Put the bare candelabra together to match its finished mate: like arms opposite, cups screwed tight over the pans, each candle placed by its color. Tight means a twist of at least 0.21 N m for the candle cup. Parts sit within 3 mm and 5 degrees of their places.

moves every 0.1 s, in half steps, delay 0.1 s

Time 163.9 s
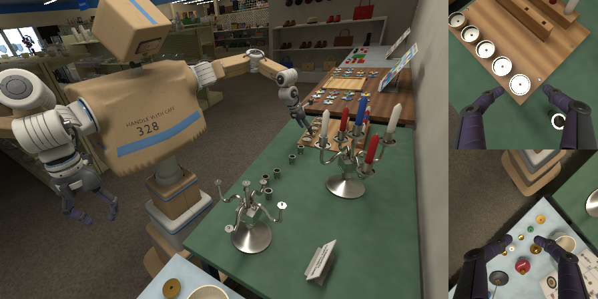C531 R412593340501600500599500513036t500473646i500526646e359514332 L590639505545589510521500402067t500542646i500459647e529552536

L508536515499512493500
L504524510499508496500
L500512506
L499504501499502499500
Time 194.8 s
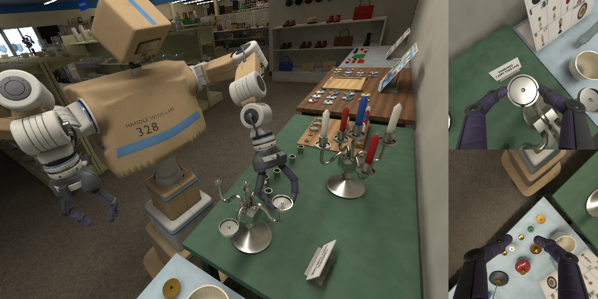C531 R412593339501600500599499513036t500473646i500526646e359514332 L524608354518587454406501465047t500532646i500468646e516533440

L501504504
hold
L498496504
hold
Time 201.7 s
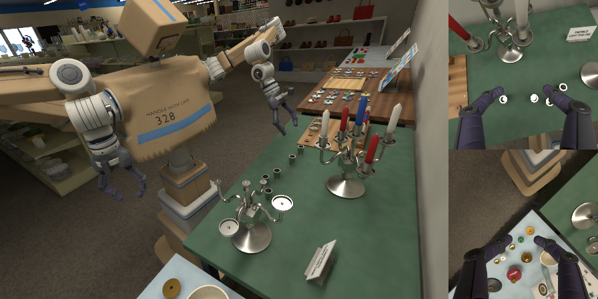C531 R423593359501600500599499513036t500473646i500526646e371514351 L551600442536587465430501428067t500542646i500458646e547521511

L509504519500494500500
L519510534500488500500
L530516551500482500500
L540520566500478500500
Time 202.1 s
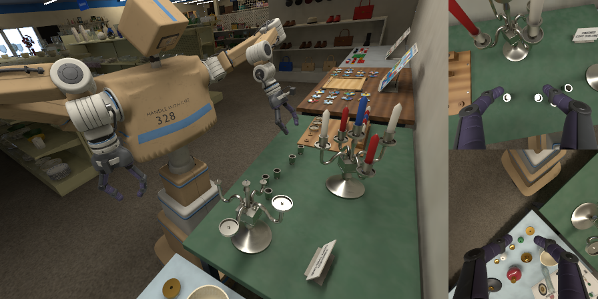C531 R423593359501600500599499513036t500473646i500526646e370514351 L554602447538587467435500424067t500542646i500458646e548523514

L547524576500476500500
L549524579500474500500
L549524579500472497500
L547522576500474497500e496528555
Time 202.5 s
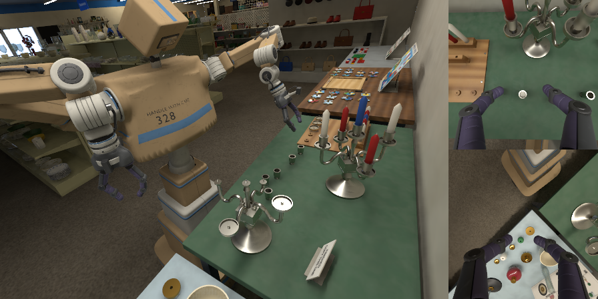C531 R423593359501600500599499513036t500473646i500526646e370514351 L564607462543587474449500414067t500542646i500458646e549529526

L548522578500474500500e491528559
L548522578500472500500
R499498501 L547524579501472499500
L545526578501476499500
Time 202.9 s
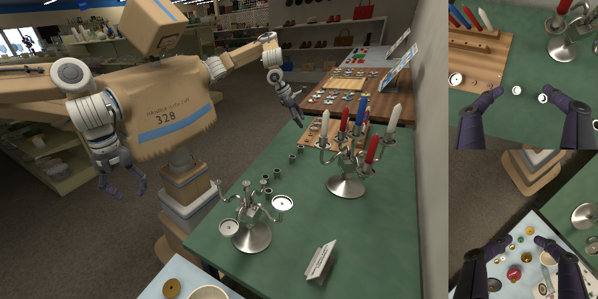C531 R423593359501600500599499513036t500473646i500526646e370514351 L575612478547587483466500406067t500542646i500458646e547536539

L548526578500476500500
L547528576500478500500
L547530576500480497500
L545530575500480497500
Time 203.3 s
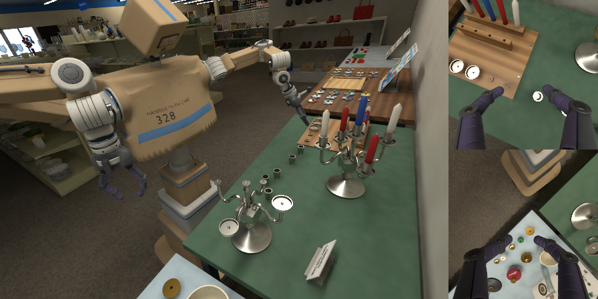C531 R423593359501600500599499513036t500473646i500526646e370514351 L585619494549587491482500402067t500542646i500458646e543544550

L547530576500480497500
L545528575500482500500
L545530578500480500500
L547528576500480497500
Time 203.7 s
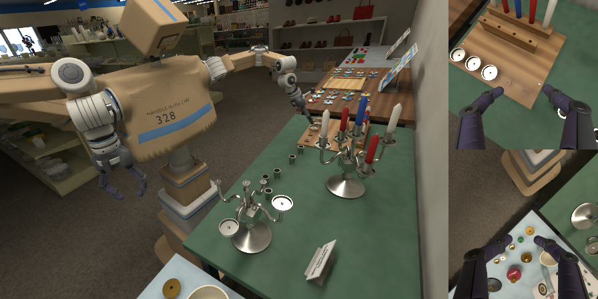C531 R423593359501600500599499513036t500473646i500526646e370514351 L595626510549587498496500400067t500542646i500458646e538551558

L545528575500480497500
L541528570500482497500
L539532567499484499500
L531540556499490499500
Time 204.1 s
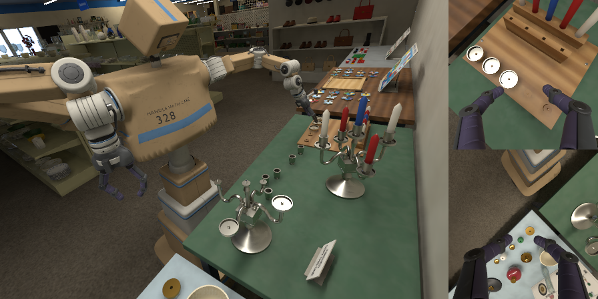C531 R424593359501600500599499513036t500473646i500526646e371514351 L605633526550587505510500400067t500542646i500458646e536554561

L525550542501494499500
L520556531
L516556524t500499500i500502500
L511548515i500501500e512512484
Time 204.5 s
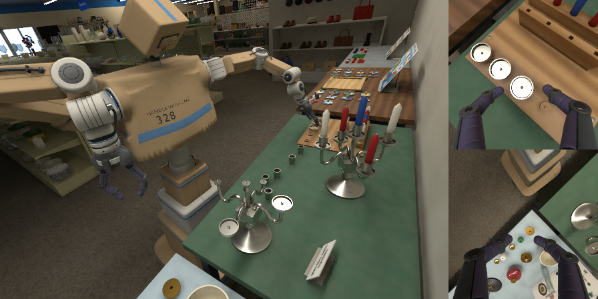C531 R424593359501600500599499513036t500473646i500526646e371514351 L610644535549587508514501401067t500542646i500458646e537554559

L503540506e511514482
L500528500i500501500e508512485
L499520499
L496512498
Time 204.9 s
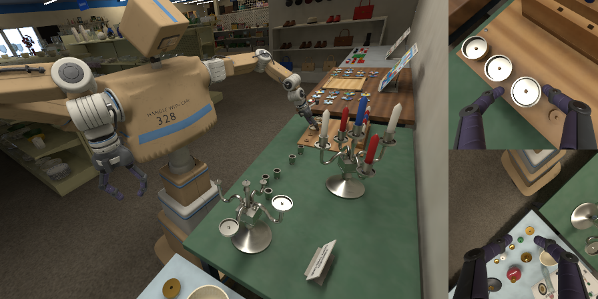C531 R424593359501600500599499513036t500473646i500526646e370514351 L612652537550586507514501401065t500541646i500459646e540556556

L496506498
hold
hold
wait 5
L496494496t500497500i500504500
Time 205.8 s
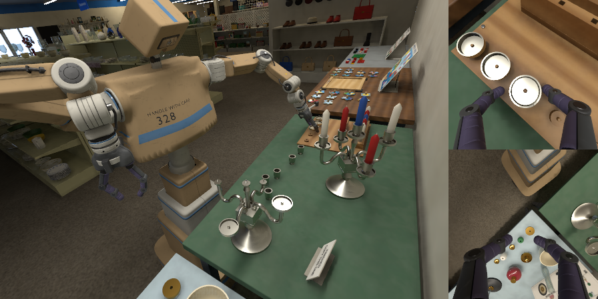C531 R424593359500600500599500513036t500473646i500526646e370514351 L612654537550586507514500401065t500541646i500460646e541557555

L496494493t500494499i500509499
Lt500498500i500503500
Li500499500
Li500496501
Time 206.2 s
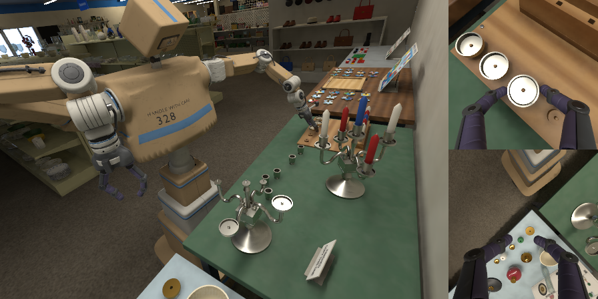C531 R424593359501600500599500513036t500473646i500526646e370514351 L612654536550586507514500401058t500538646i500464646e541557555

hold
Lt500495500i500505500
Li500505500
Lt500495500i500505500
Lt500495500i500505500
Lt500495500i500505500
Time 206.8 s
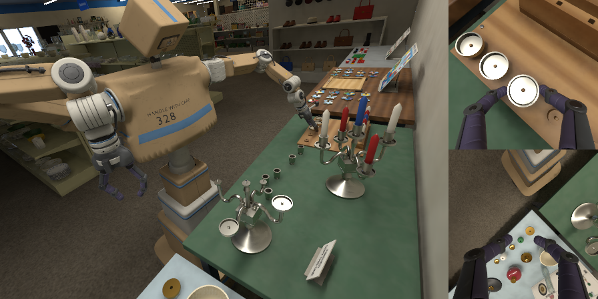C531 R424593359501600500599500513036t500473646i500526646e370514351 L612654536550586507514500401050t500533646i500467647e541557555

Lt500499500i500502500
Lt500496499i500507499
Lt500493498i500513497
Lt500491498i500514497
Lt500490498i500515497
Li500514497
hold
L497496500
hold
L497494500
L497490500
L496480498
L496466498
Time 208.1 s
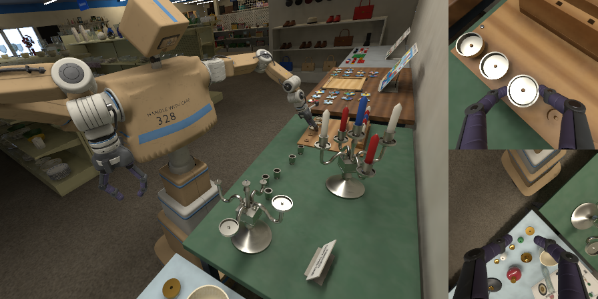C531 R424593359500600500599500513036t500473646i500526646e370514351 L611653536550586507514500401047t500532646i500468646e540557555

L493450495
L489436488
L479434473500506500500
L468440459500512500500
